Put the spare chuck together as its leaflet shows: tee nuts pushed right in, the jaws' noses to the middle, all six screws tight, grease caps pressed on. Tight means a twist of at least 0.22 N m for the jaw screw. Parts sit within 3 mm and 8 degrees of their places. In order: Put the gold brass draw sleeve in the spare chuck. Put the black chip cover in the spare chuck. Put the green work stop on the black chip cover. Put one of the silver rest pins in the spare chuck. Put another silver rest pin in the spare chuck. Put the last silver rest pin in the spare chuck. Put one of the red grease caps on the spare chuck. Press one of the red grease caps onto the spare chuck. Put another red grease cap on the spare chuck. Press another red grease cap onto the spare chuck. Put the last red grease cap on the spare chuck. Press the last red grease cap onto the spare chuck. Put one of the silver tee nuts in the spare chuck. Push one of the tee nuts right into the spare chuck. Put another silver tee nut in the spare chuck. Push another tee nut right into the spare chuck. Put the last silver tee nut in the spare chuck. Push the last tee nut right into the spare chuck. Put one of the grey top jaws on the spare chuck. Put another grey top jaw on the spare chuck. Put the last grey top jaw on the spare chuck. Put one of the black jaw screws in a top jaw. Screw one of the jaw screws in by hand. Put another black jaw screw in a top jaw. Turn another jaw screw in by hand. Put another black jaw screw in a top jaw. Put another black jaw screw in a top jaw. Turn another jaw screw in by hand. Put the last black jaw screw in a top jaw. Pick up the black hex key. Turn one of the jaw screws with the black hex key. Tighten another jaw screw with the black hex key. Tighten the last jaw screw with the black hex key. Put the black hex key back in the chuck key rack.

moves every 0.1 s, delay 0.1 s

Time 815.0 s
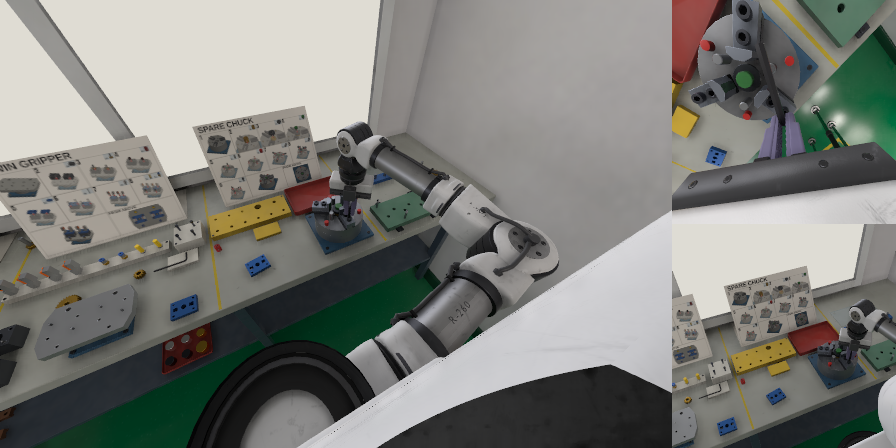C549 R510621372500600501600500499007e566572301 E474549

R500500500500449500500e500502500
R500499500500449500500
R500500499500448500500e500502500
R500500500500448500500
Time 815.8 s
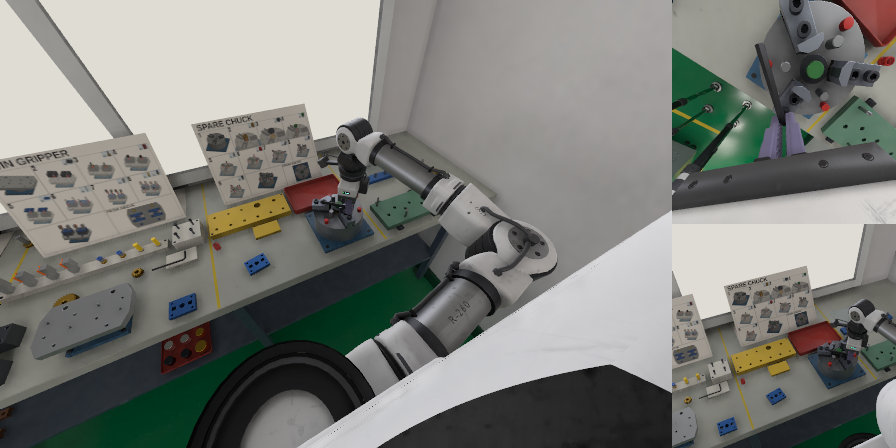C549 R510619371499600500508500600007e566573301 E474549

R500500500500448500500e500501500
R500500500500449500500
R500500500500449500500e500501500
R500500500500449500500
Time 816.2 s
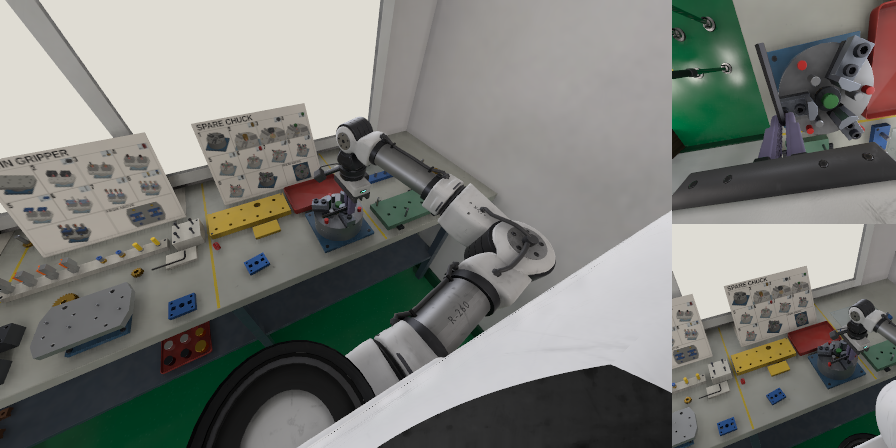C549 R510619371499600499438500579007e566573301 E474549

R500500500500449500500e500500500
R500500500500450500500
R500499500500459500500
R500500500500470500500e501500499
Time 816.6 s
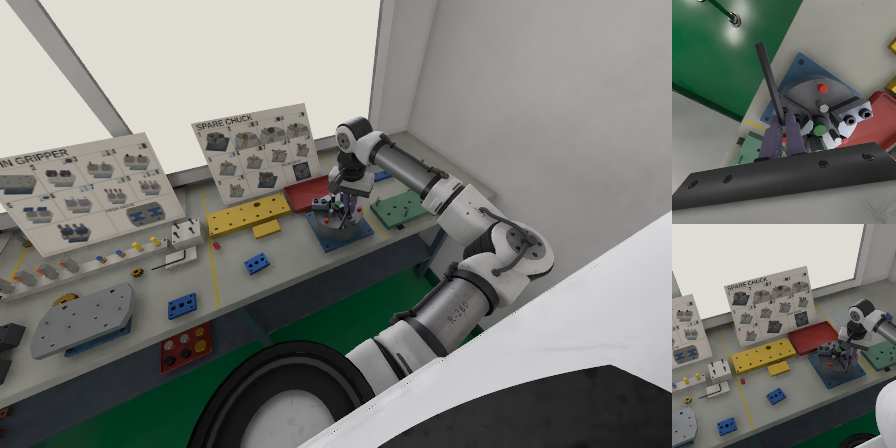C549 R510618371500600499402500518007e565574301 E474549

R500500500500484500500
R500500500500494500500
R500501500
hold
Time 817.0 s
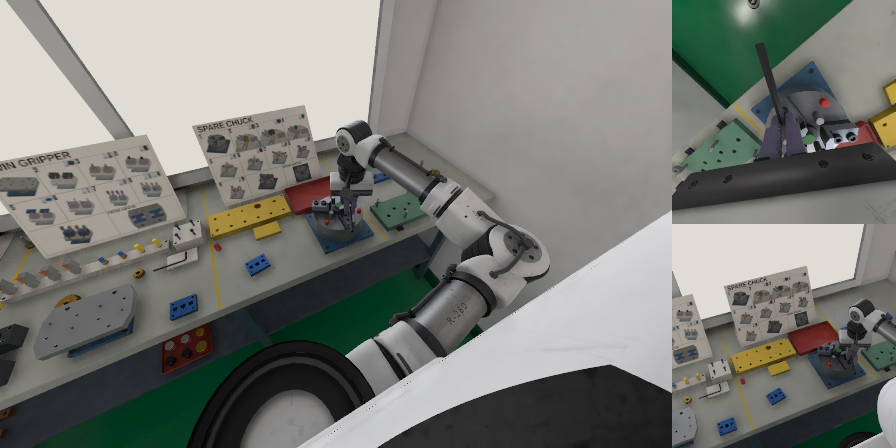C549 R510620371500600499400500497007e565575301 E474549

hold
R500502500500498500500
R500504500500496500500
R500504500
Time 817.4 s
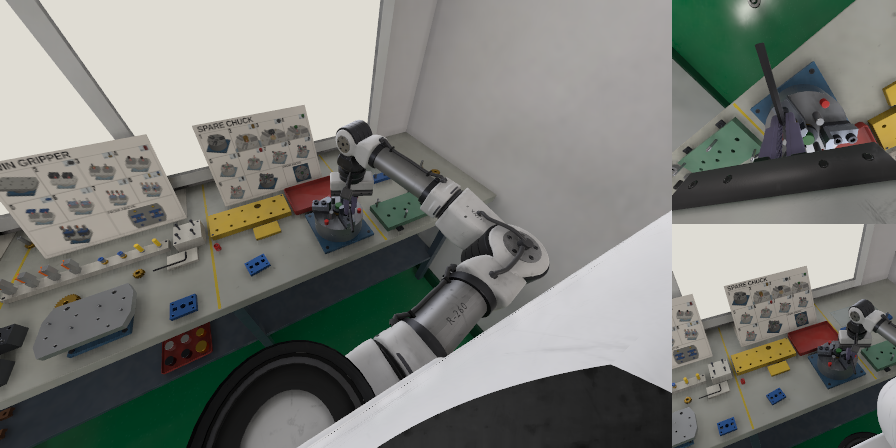C549 R510621371500600499400500495007e565576301 E474549

R500503500
R500502500500503500500
R500502500500506500500
R500502500500507500500
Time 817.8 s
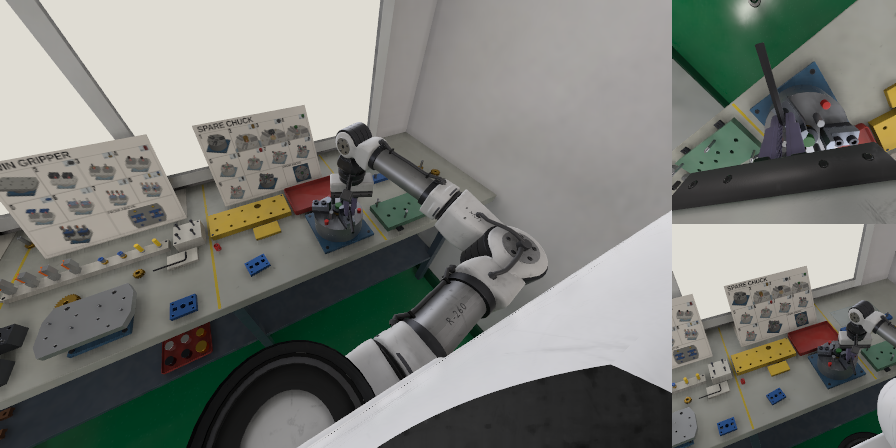C549 R510622371500600499400500499007e565576301 E474549

R500502500500507500500
hold
hold
hold
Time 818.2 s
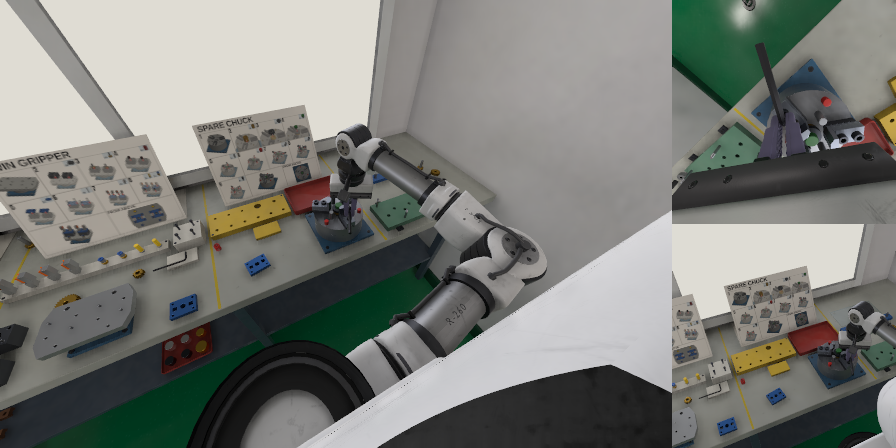C549 R510622371500600499400500504007e566577301 E474549

hold
R500501500
hold
R500501500
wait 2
R500500500500511500500
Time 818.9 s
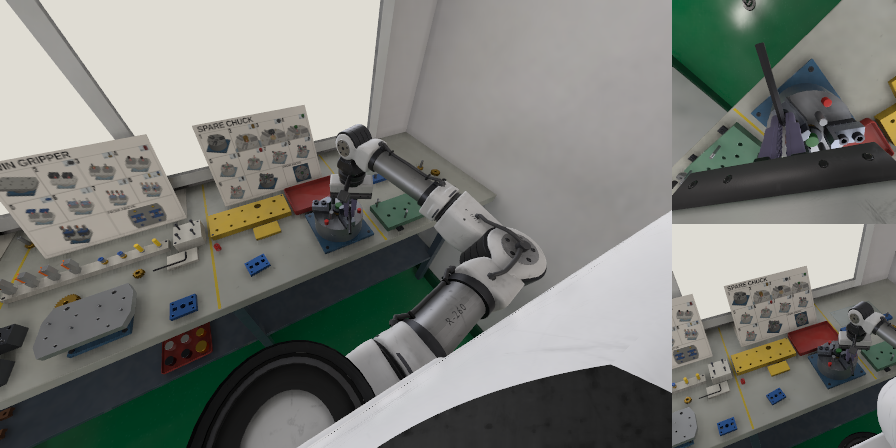C549 R510623371500600499400500504007e566577301 E474549

R500500500500523500500
R500500500500536500500
R500500500500545500500
R500500500500550500500
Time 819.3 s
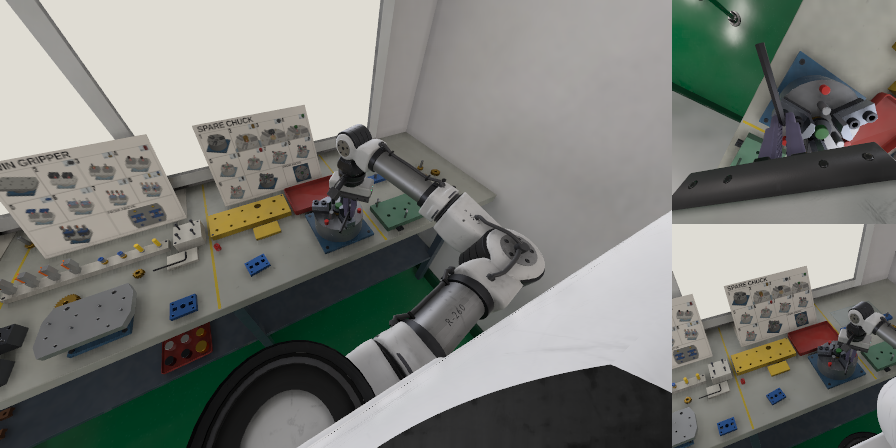C549 R510623371500600499413500550007e565578301 E474549

R500500500500551500500
R500500500500552500500
R500500500500552500500
R500500500500551500500
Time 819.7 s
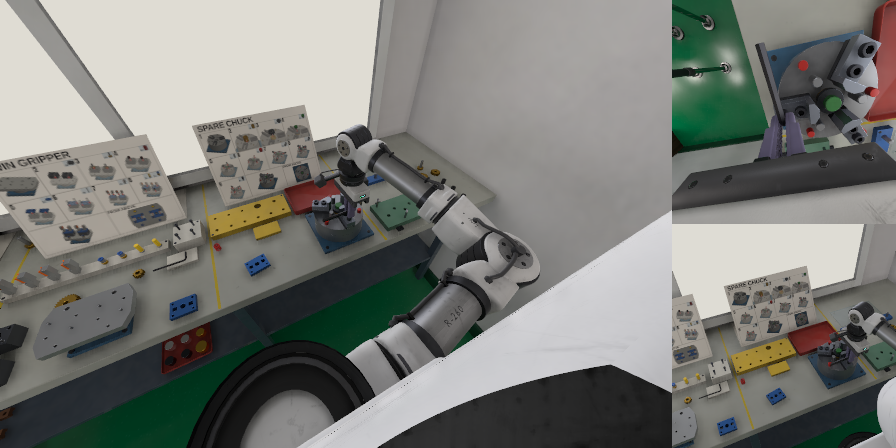C549 R510623371499600500471500596007e565581302 E474549

R500500500500551500500
R500499500500552500500
R500499500500552500500
R500499500500551500500
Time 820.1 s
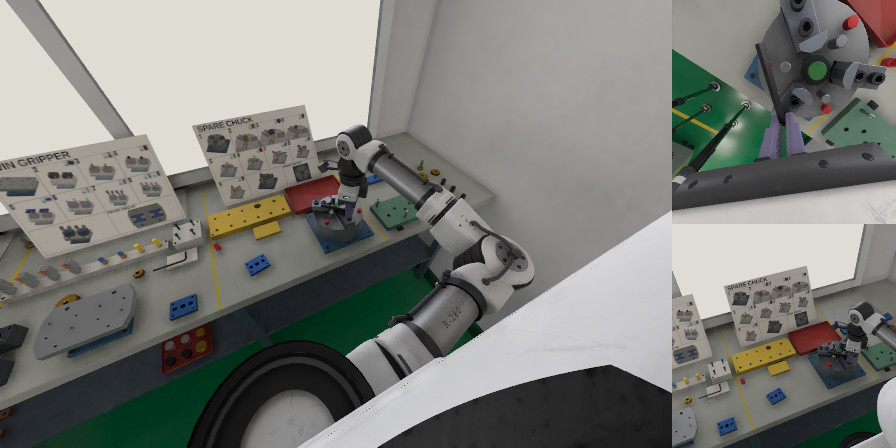C549 R510623372499600500543500590007e565583302 E474549

R500499500500551500500
R500500500500552500500
R500500500500552500500
R499500500500552500500
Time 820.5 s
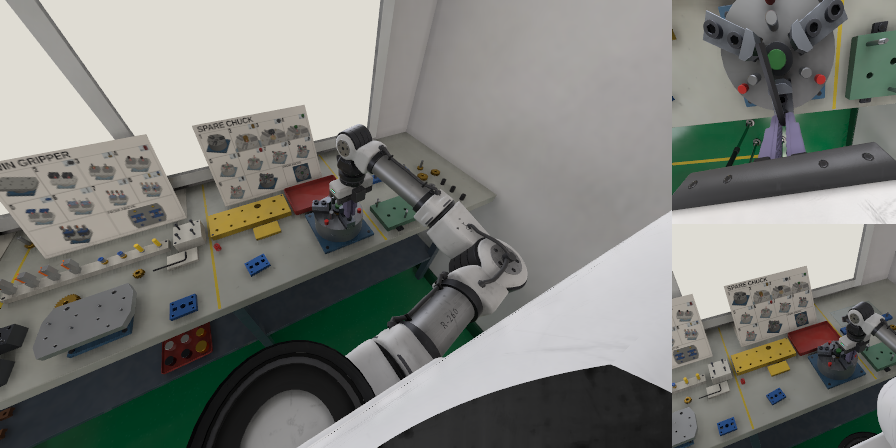C549 R510623372500600501593500536007e564586302 E474549

R499500500500551500500
R499500500500551501500
R500500500500552501500
R500500500500552500500
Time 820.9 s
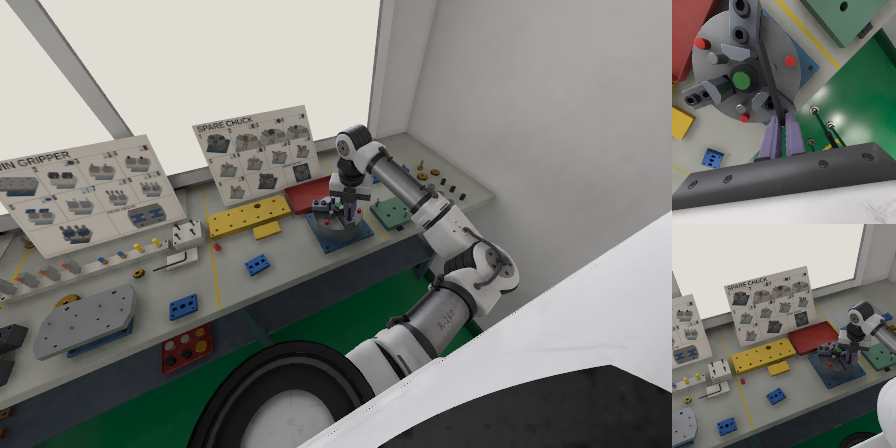C549 R511623372500600500593500463007e563589303 E474549

R499500500500551500500
R499499500500551500500
R499499500501552500500
R499499500501552500500
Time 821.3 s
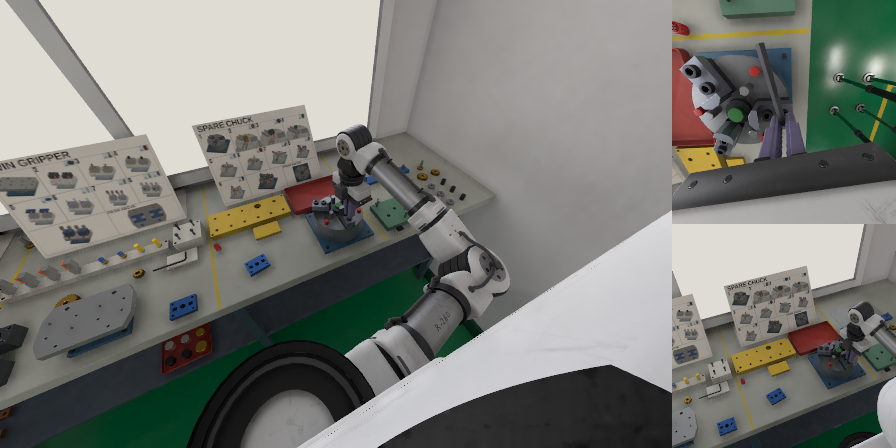C549 R511623372501600500543500410007e562593303 E474549

R499499500500552500500
R500499500500551501500
R500500500500549501500
R500500500500541500500e515455493
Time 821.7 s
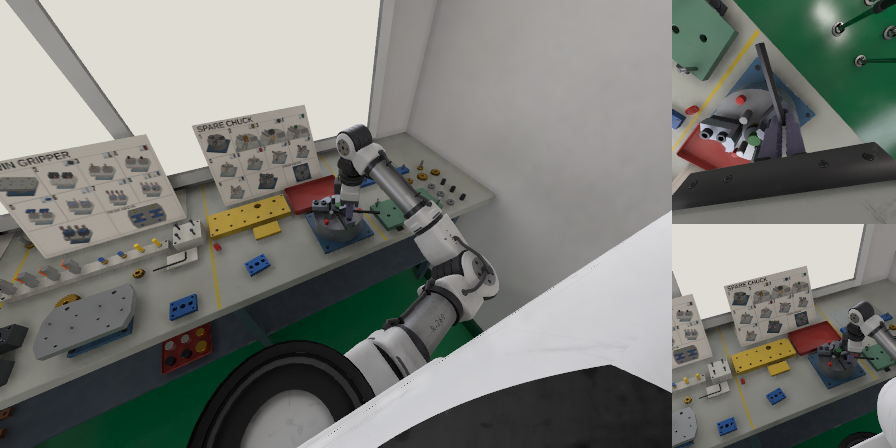C549 R511623371500600500471500404007e560598304 E474549

R500500500500530500500e524393486
R500499500501517500500
hold
hold
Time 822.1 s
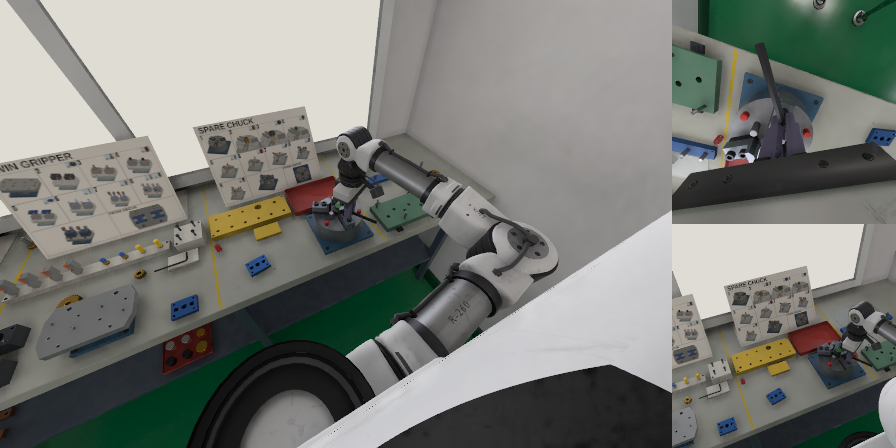C549 R511623371501600500445501417007e566572301 E474549

hold
R500498500500495500500
R500497500500491500500
R500496500
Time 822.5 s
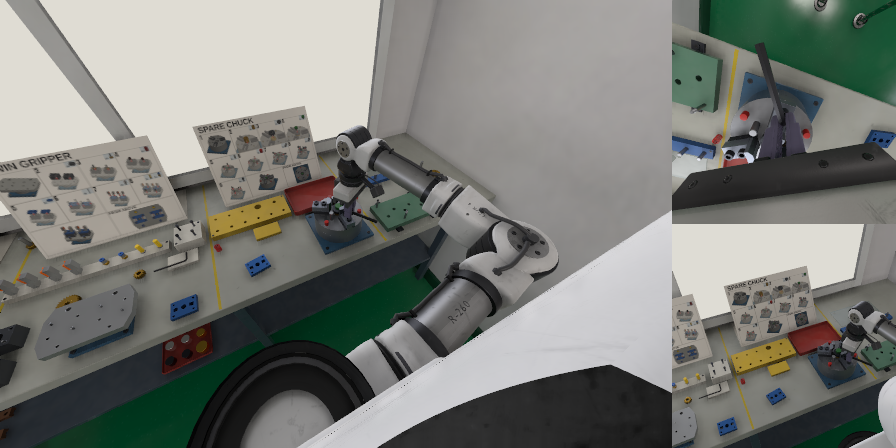C549 R511623371501600500451500413007e566572301 E474549

R500495500
R500495500
R500496500
R500497500
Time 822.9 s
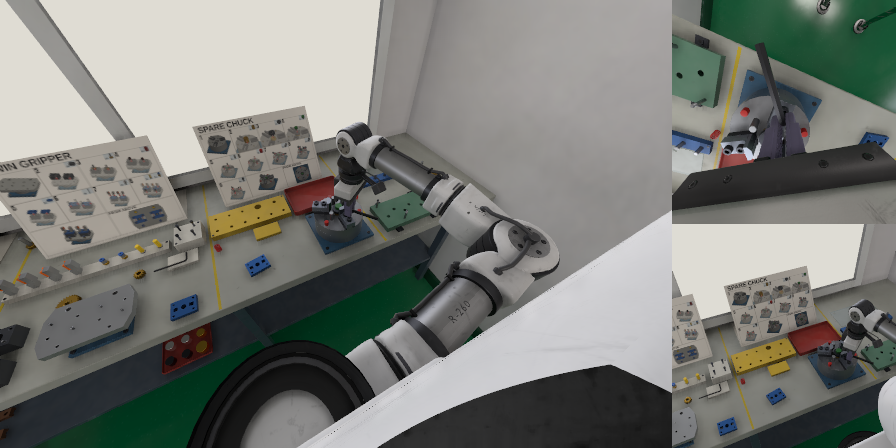C549 R511621371501600500452500412007e566572301 E474549

hold
hold
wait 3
R500502500
R500503500
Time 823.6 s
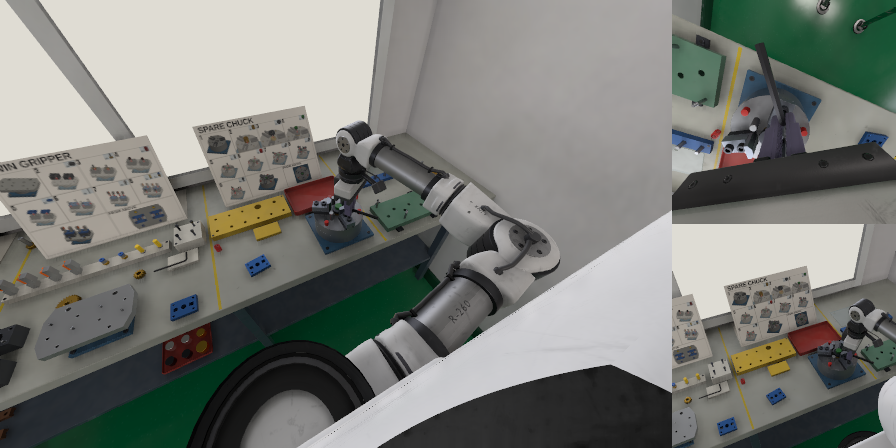C549 R511621371501600500452500412007e566571301 E474549

hold
hold
hold
R500500500500489500500
R500500500500477500500
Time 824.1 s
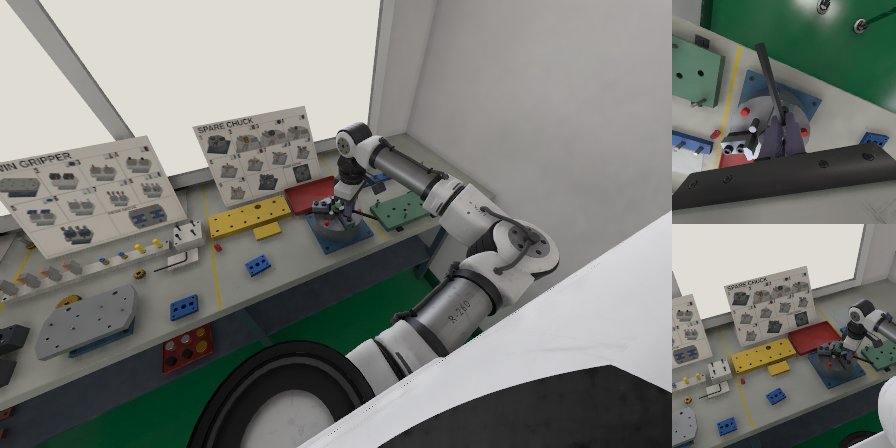C549 R511621371501600500453500412007e566572301 E474549

R500500500500464500500e500500500
R500500500500455500500
R500500500500450500500e500501500
R500500500500449500500
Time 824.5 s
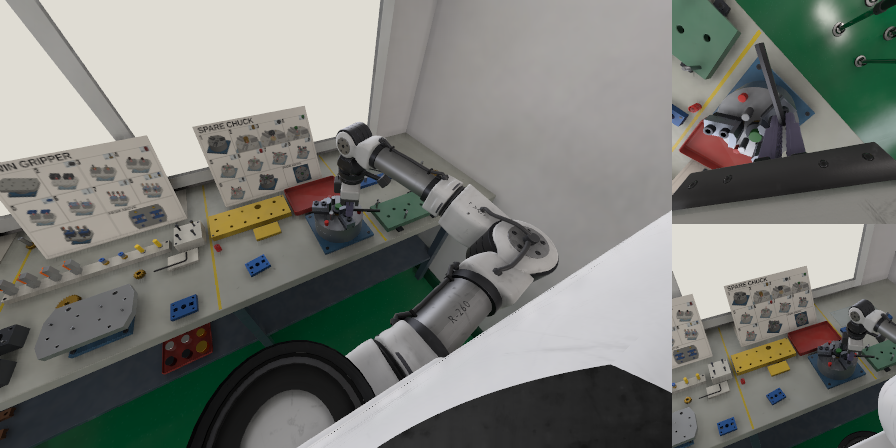C549 R511621371501600500507500400007e566573301 E474549

R500500500500449500500e500501500
R500500500500449500500
R500499500500449500500
R500499500500448500500e500501501
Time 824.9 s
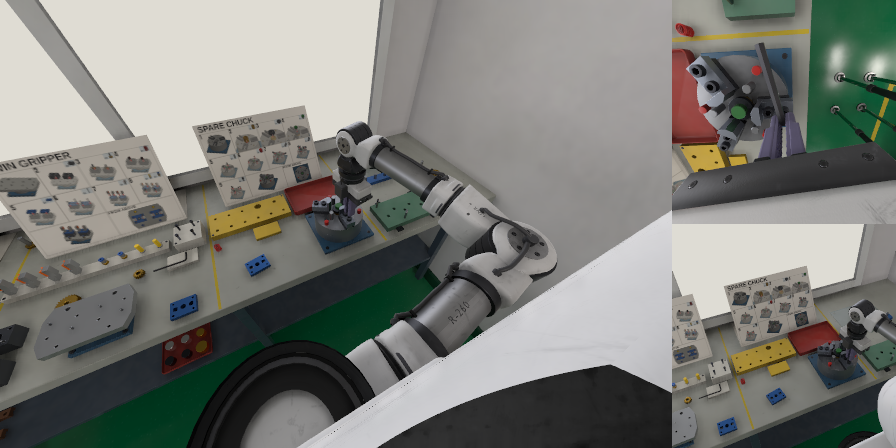C549 R511621372500600501573501431007e566574301 E474549

R500500500500448500500
R501500500500449500500
R500500500500449500500e500501500
R500500500500449500500
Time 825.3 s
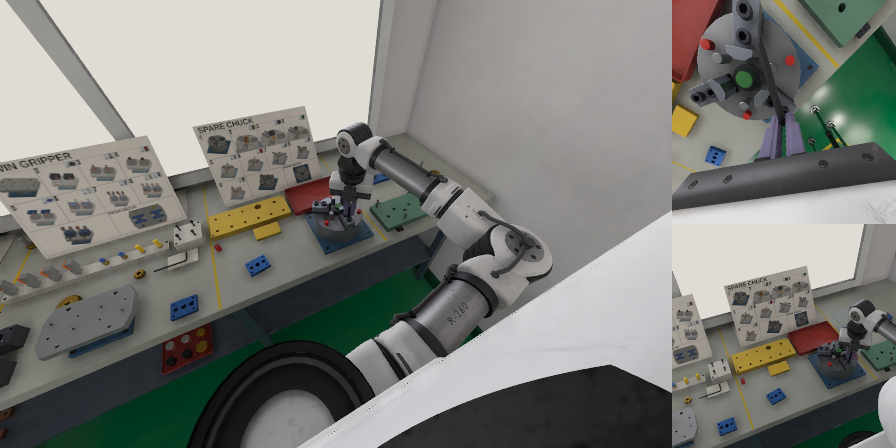C549 R510621372499600501600501499007e566575301 E474549

R500500500500449499500e500500500
R500500500500448500500
R500500500500448500500e500501500
R500500500500449500500
